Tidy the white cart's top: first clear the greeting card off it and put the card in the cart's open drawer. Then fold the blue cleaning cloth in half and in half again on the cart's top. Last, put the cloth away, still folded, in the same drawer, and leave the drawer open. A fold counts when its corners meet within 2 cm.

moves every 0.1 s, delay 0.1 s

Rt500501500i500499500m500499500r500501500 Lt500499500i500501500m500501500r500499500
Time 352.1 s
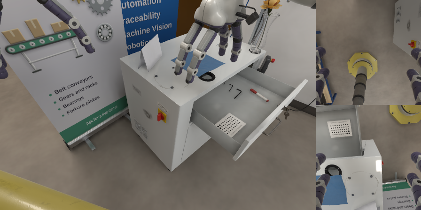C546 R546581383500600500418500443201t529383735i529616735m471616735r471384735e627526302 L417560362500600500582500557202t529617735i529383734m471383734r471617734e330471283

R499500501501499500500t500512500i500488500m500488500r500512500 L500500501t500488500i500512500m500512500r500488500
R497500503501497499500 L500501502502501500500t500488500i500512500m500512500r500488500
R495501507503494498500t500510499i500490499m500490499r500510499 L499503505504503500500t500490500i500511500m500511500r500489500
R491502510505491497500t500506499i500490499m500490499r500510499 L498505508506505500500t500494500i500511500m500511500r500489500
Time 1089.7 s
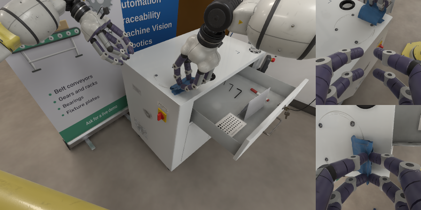C546 R534618404485595527560531426000t529488735i529513735m471511734r471486734e635539302 L459604438567571480471500404022t530524734i529476735m471476735r471524735e348573354

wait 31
R500501500
R500503500498500500500
R500507500496500499500
R499510502494500498500
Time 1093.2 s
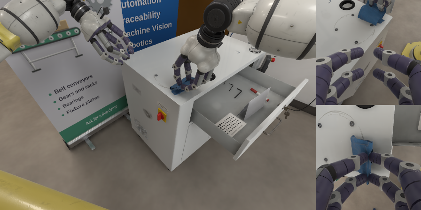C546 R534619404485595526560530426000t529488735i529513735m471511734r471486734e634539302 L459604438567571480471500404022t530524734i529476735m471476735r471524735e348573354

R497510505493500497500
R492508509493501497500
R489505512494501496500
R490503511496500496500
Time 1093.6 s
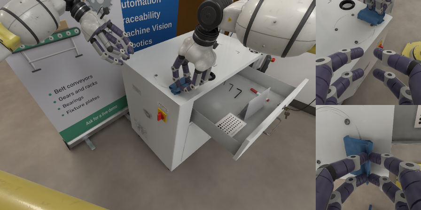C546 R532623405487598516561521423000t529488735i529513735m471511734r471486734e625542307 L459604438567571480471500404022t530524734i529476735m471476735r471524735e348573354

R492501509497500497500
hold
hold
hold
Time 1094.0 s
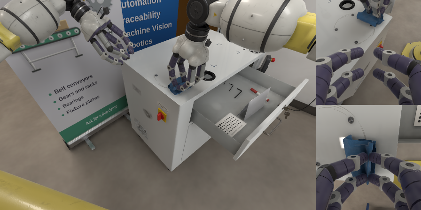C546 R529624408491599510561513422000t529488735i529513735m471511734r471486734e614542311 L459604438567571480471500404022t530524734i529476735m471476735r471524735e348573354

hold
hold
hold
hold
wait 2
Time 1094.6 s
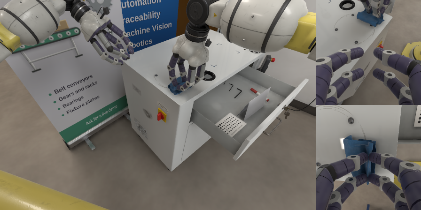C546 R530624408491599511561514422000t529488735i529513735m471511734r471486734e615542310 L459604438567571480471500404022t530524734i529476735m471476735r471524735e348573354

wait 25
R502500498
R504500495
R507500491
R509500489
R511500487
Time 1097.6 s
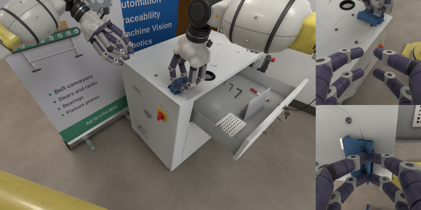C546 R531624406491599511561514422000t529488735i529513735m471511734r471486734e618541309 L459604438568571480471500404022t530524734i529476735m471476735r471524735e348573354

R511501487
R512501487
R510500487
R508500490
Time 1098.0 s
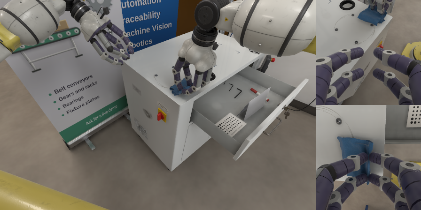C546 R536624401491599512561515422000t529488735i529513735m471511734r471486734e626541306 L459604438568571480471500404022t530524734i529476735m471476735r471524735e348573354

R505500493
hold
R501500499
hold
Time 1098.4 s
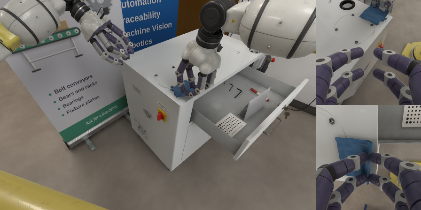C546 R538624397491599512561515422000t529488735i529513735m471511734r471486734e630541305 L459604438567571480471500404022t530524734i529476735m471476735r471524735e348573354

hold
hold
hold
hold
R498500503499500499500
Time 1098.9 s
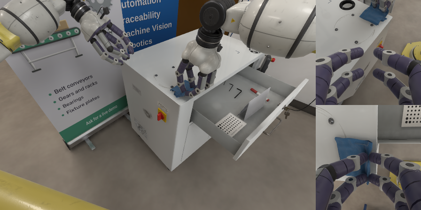C546 R538624397491599511561514422000t529488735i529513735m471511734r471486734e629541305 L459604438567571480471500404022t530524734i529476735m471476735r471524735e348573354

R495500507
R490500511499500499500
R488500514499500498500
R486500516499500498500
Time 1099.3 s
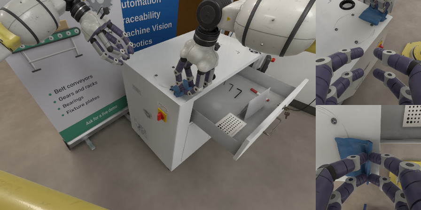C546 R536624400492599509561512422000t529488735i529513735m471511734r471486734e624541307 L459604438567571480471500404022t530524734i529476735m471476735r471524735e348573354

R485500516499500498500
R486500516499500498500
R487500515500501498500
R489500513500501498500
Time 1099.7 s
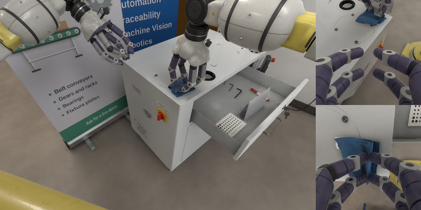C546 R530624407494600505562508422000t529488735i529513735m471511734r471486734e611542311 L459604438567571480471500404022t530524734i529476735m471476735r471524735e348573354

R493501509
hold
R499500501
hold
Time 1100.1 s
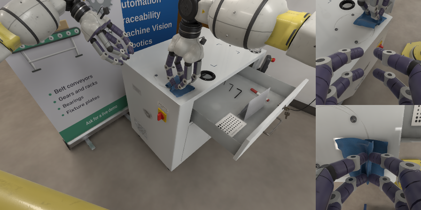C546 R527624411496600504562506421000t529488735i529513735m471511734r471486734e603543313 L459604438567571480471500404022t530524734i529476735m471476735r471524735e348573354

hold
hold
hold
hold
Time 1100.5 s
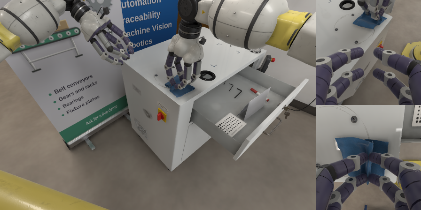C546 R527624411496600505561507421000t529488735i529513735m471511734r471486734e603542313 L459604438567571480471500404022t530524734i529476735m471476735r471524735e348573354

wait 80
R503501497
R505501494
R509501490
R512502487499500500500
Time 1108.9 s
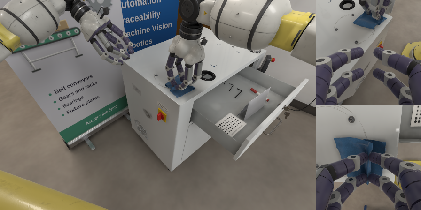C546 R528625409496600506561507421000t529488735i529513735m471511734r471486734e605542313 L459604438568571480471500404022t530524734i529476735m471476735r471524735e348573354

R514502486
R513502487498500500500
R510501489e512496496
R507501492
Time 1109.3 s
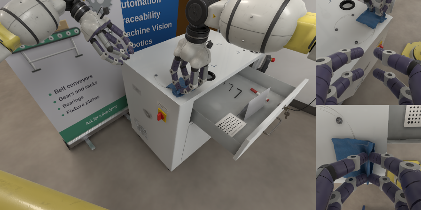C546 R534625403496600505561506421000t529488735i529513735m471511734r471486734e614541310 L459604438568571480471500404022t530524734i529476735m471476735r471524735e348573354

hold
R501501499
R500501500499500499500
R500500500
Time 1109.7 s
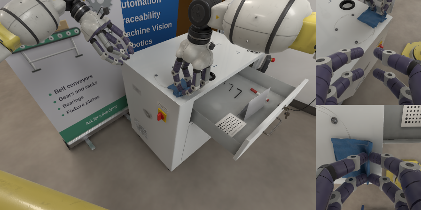C546 R535626401496600504561506421000t529488735i529513735m471511734r471486734e617541310 L459604438567571480471500404022t530524734i529476735m471476735r471524735e348573354

hold
hold
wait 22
R497500503
R493500507
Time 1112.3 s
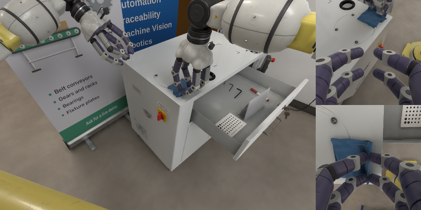C546 R535626401497600504562505421000t529488735i529513735m471511734r471486734e616540310 L459604438567571480471500404022t530524734i529476735m471476735r471524735e348573354

R489500512499500499500
R486500516
R485500518499500498500
R485500518
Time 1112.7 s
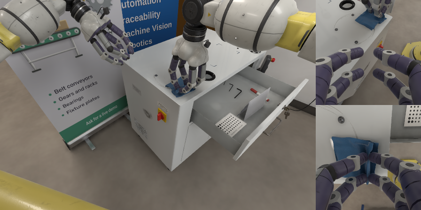C546 R531626406497600502562504421000t529488735i529513735m471511734r471486734e607542312 L459604438567571480471500404022t530524734i529476735m471476735r471524735e348573354

R487500514
R491501510501500499500
R496501505
hold
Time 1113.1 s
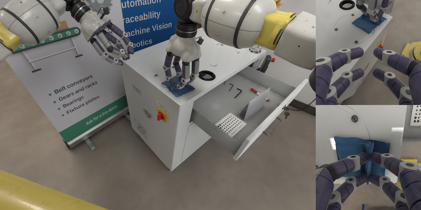C546 R526626412498600500562501421000t529488735i529513735m471511734r471486734e594543315 L459604438567571480471500404022t530524734i529476735m471476735r471524735e348573354

hold
hold
hold
R500500500
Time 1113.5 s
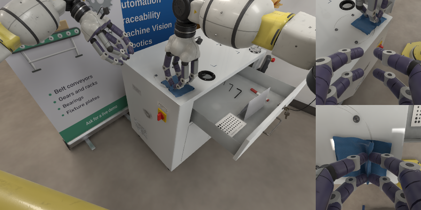C546 R526626413499600501562502421000t529488735i529513735m471511734r471486734e594543315 L459604438567571480471500404022t530524734i529476735m471476735r471524735e348573354

hold
hold
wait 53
R496500504
R493501508
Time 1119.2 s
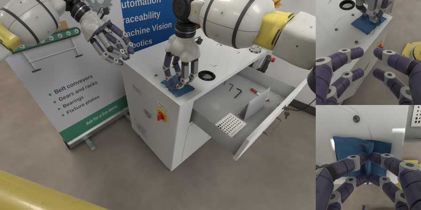C546 R526626413499600501562502421000t529488735i529513735m471511734r471486734e594543315 L459604438567571480471500404022t530524734i529476735m471476735r471524735e348573354

R488502512
R486503514
R486504513
R489506510
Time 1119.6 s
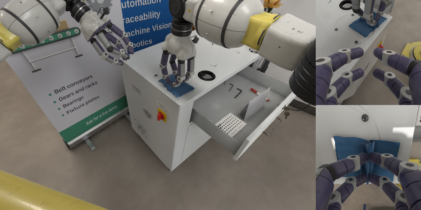C546 R521627417498600500562501422000t529488735i529513735m471511734r471486734e584546316 L459604438567571480471500404022t530524734i529476735m471476735r471524735e348573354

R492506507
R495505504
R498502502502500500500
hold
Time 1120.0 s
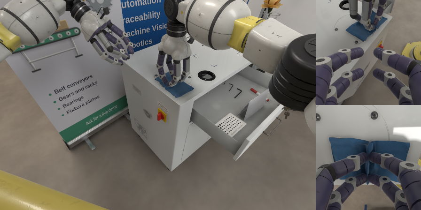C546 R518629420498600500562501421000t529488735i529513735m471511734r471486734e575548316 L459604438567571480471500404022t530524734i529476735m471476735r471524735e348573354

hold
hold
hold
hold
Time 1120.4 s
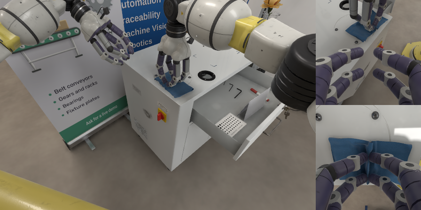C546 R518629421498600502562502422000t529488735i529513735m471511734r471486734e577548316 L459604438567571480471500404022t530524734i529476735m471476735r471524735e348573354

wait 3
R500502500t500518491i500474487m500479489r500523489
Rt500500496i500494494m500498496r500504496
Rt500479499i500519499m500521500r500481500
Rt500478500i500530500m500531501r500471501
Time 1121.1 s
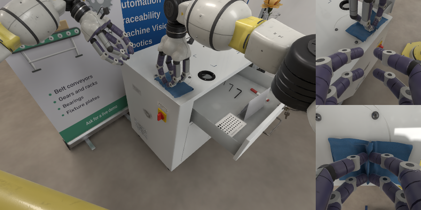C546 R518629421498600502562502421000t529487734i529513734m471512733r471486733e577548316 L459604438567571480471500404022t530524734i529476735m471476735r471524735e348573354

R500500500t500473501i500530502m500530502r500472502
Rt500486501i500515501m500515501r500486501
hold
Rt500499500
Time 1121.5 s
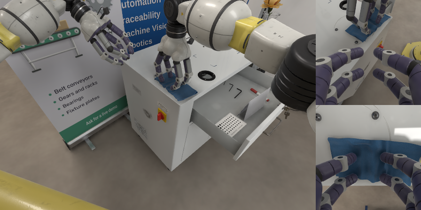C546 R518629421498600502562502421059t529458734i529542734m471543734r471457734e577548316 L459604438567571480471500404022t530524734i529476735m471476735r471524735e348573354

R500498500
R500496500
R500496500
hold
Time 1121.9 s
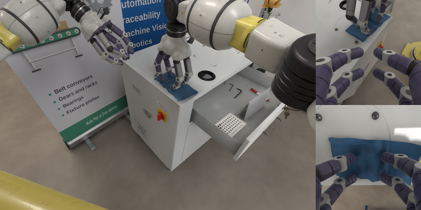C546 R518628421498600502562502421060t529457734i529543735m471543734r471457734e577548316 L459604438567571480471500404022t530524734i529476735m471476735r471524735e348573354

R500499500
R500498500
hold
R500499500
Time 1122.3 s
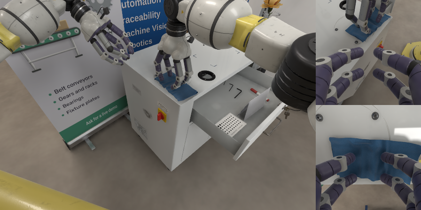C546 R518628421498600502562502421060t529457734i529543735m471543734r471457734e577547316 L459604438567571480471500404022t530524734i529476735m471476735r471524735e348573354

hold
hold
R501499500502501501500
R502499499504503503500
R505499497506504506500
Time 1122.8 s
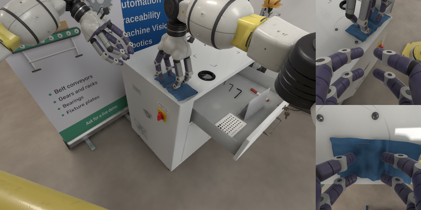C546 R518628421498600504561504421060t529457734i529543735m471543734r471457734e578547316 L459604438567571480471500404022t530524734i529476735m471476735r471524735e348573354

R505499496507504507500
R504501497505503506500
R501504498
R499506499499501502500
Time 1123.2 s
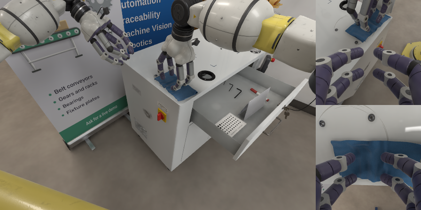C546 R519628420492599513556516419060t529457734i529543735m471543734r471457734e596545315 L459604438567571480471500404022t530524734i529476735m471476735r471524735e348573354

R500505500
hold
R500501500
hold
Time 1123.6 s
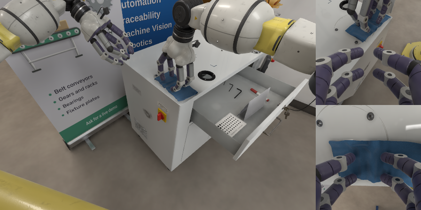C546 R519629420491599512555515418059t529457734i529542734m471543734r471457734e597546315 L459604438567571480471500404022t530524734i529476735m471476735r471524735e348573354

hold
R501501499500498500500
R501501498501496500500
R502501497501494500500
R503501496501492499500
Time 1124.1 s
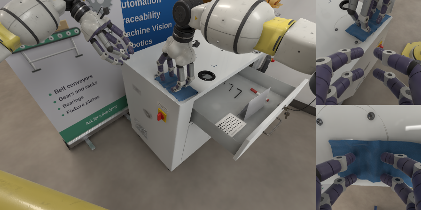C546 R519629419491599512558515420059t529457734i529542734m471543734r471457734e598546315 L459604438567571480471500404022t530524734i529476735m471476735r471524735e348573354

R503501497500493499500
R502501497500495500500i500502501
Rm500501501
hold
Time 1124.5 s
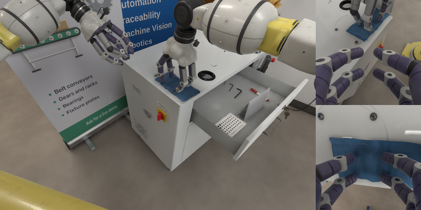C546 R520629418491599512565515426059t529457734i529542734m471542734r471457734e600546314 L459604438567571480471500404022t530524734i529476735m471476735r471524735e348573354

hold
hold
R500496500
R500492500i500501500
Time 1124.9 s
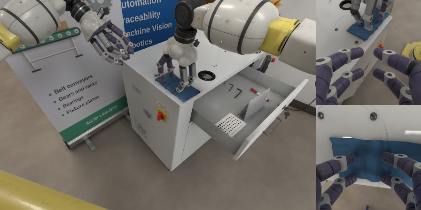C546 R520629418490599512566515426060t529457734i529543735m471542734r471457734e600546314 L459604438567571480471500404022t530524734i529476735m471476735r471524735e348573354

R500492500
R500497500i500499499
hold
hold
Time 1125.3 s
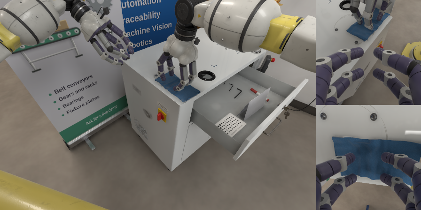C546 R520626418490599512566516426060t529457734i529543735m471543735r471457734e601545314 L459604438567571480471500404022t530524734i529476735m471476735r471524735e348573354

R499490499499501498500t500505500i500494500m500493500r500506500
R498480498498503497500t500512500i500489500m500487500r500512500
R495477496496505494500t500511500i500489500m500487499r500512500
R494480495494507491500t500501500i500497500m500496499r500503500
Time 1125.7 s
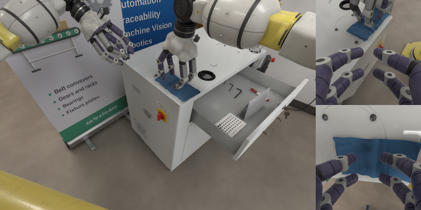C546 R520623417492599511564513425049t529463734i529537734m471537735r471462735e598542314 L459604438567571480471500404022t530524734i529476735m471476735r471524735e348573354

R493485496495506492500t500507498i500489497m500488497r500511497
R495490496496505494500t500503499i500497499m500497499r500504499
R500495498498503496500t500510498i500488497m500488497r500513497
Rt500500502i500502502m500504502r500498502
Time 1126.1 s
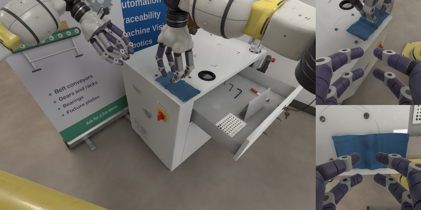C546 R518616415502600503558502419030t529471733i529527733m471525733r471473733e583538315 L459604438568571480471500404022t530524734i529476735m471476735r471524735e348573354

R499500500t500502499i500495499m500496499r500505499
R500500500t500497501i500505502m500507502r500494502
R500500500t500493501i500509501m500510501r500491501
R501502501t500482502i500521502m500521502r500479502
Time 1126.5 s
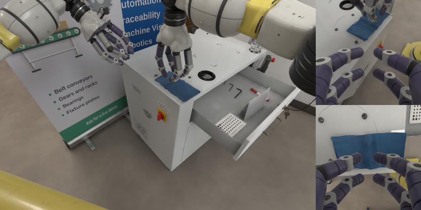C546 R518615415504600503558500418025t529473733i529524733m471524733r471476733e581538315 L459604438567571480471500404022t530524734i529476735m471476735r471524735e348573354

R501504501501500499500i500517501
R500507502501499498500r500489500
R500510503501499498500
R501511503501500498500
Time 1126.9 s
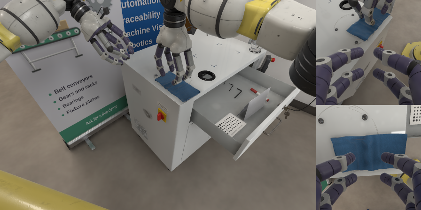C546 R519617416505600504558500419062t529456735i529544735m471544735r471456735e581538315 L459604438567571480471500404022t530524734i529476735m471476735r471524735e348573354

R502511503502500498500
R501511503502499498500
R500511503502499498500
R500511503
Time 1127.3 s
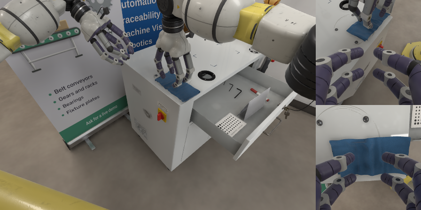C546 R519622417508599506559500419063t529456735i529545735m471545735r471455735e580540315 L459604438567571480471500404022t530524734i529476735m471476735r471524735e348573354

R501511503502500499500
R501510502502500498500
R500509502
R499508501
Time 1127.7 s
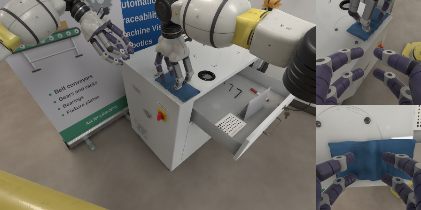C546 R520626418511599508559500419063t529456735i529545735m471545735r471455735e579542316 L459604438567571480471500404022t530524734i529476735m471476735r471524735e348573354

R500507501
R500504500
R500502500
hold
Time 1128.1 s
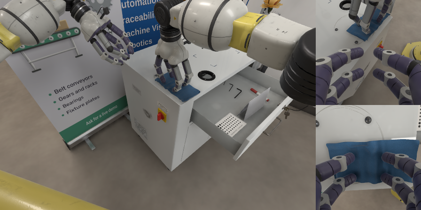C546 R520629419511599508559500419063t529456735i529545735m471545735r471455735e579544316 L459604438567571480471500404022t530524734i529476735m471476735r471524735e348573354

hold
R500501500
hold
Rt500495500i500505500m500506500r500495500
Rt500486500i500514500m500517500r500484500
R500501500m500519499r500482500
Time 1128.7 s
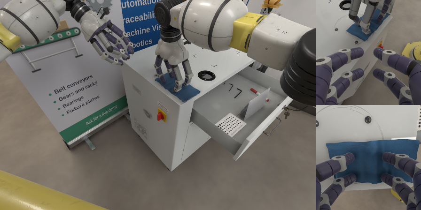C546 R520629419511599508559500419069t529452735i529548735m471547735r471452735e579544316 L459604438567571480471500404022t530524734i529476735m471476735r471524735e348573354

Rm500517499r500484500
Rm500511499r500492499
Rm500506500
Rm500502500r500498500
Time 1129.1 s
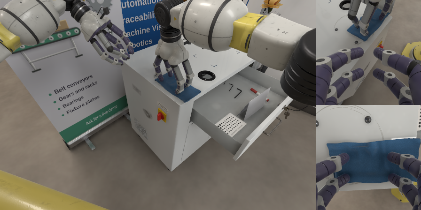C546 R520630419511599508559500419091t529442735i529558735m471565734r471437734e579544316 L459604438567571480471500404022t530524734i529476735m471476735r471524735e348573354

Rm500499501r500500501
Rm500498501r500501501
Rm500496501r500502501
Rm500496500r500503500
Rm500495500r500503500
Rm500496500r500503500
Rm500496501r500503500
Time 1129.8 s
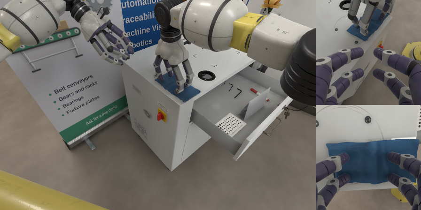C546 R520630419511599508559500419091t529442735i529558735m471562734r471439735e579544316 L459604438567571480471500404022t530524734i529476735m471476735r471524735e348573354

hold
Rm500497500r500502500
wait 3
R500497500r500500499
R500493500
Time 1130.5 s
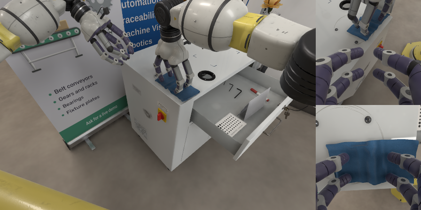C546 R520630419511599508559500419091t529442735i529558735m471558734r471441735e579544316 L459604438567571480471500404022t530524734i529476735m471476735r471524735e348573354

R500493500m500501500r500499500
hold
hold
hold
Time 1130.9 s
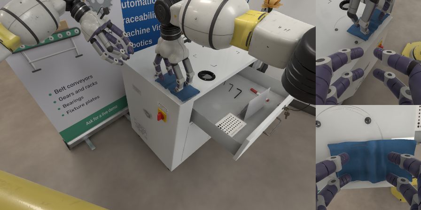C546 R520627419511599509559500419091t529442735i529558735m471558734r471441734e579543316 L459604438567571480471500404022t530524734i529476735m471476735r471524735e348573354

R500492500t500512500i500488500m500488500r500512500
R500485499
R499485498499500501500t500513500i500488500m500488500r500512500
R499490497t500513500i500487500m500488500r500512500
